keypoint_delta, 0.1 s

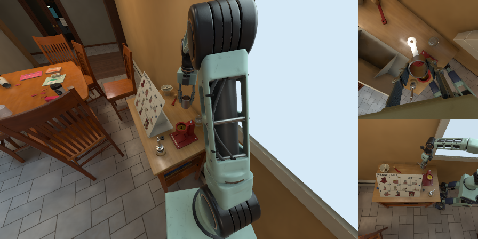R 41 452 568, -1 100 0, 98 1 -22, 53. Base. Head -8 48. Camera 699, 0 74 67, 100 0 0

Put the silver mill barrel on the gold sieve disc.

R496499481512500505489500491
